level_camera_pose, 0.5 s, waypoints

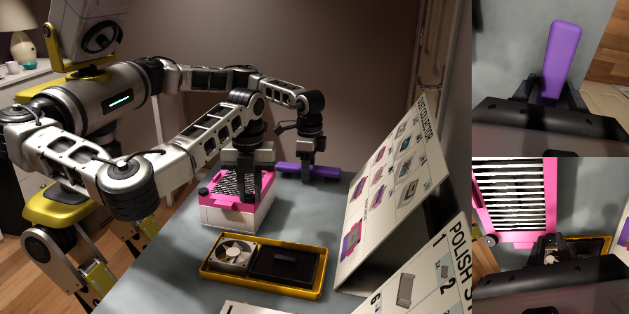R 7 451 759, 0 100 0, 99 0 -16, 23. L 175 536 1007, 0 100 0, 36 0 93, 58. Base. Camera 1351, -2 43 90, 100 6 0
R502613440500600500599500484023 L544634502500600500536500593058 B500500500

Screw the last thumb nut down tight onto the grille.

R502613440500600500598500482037
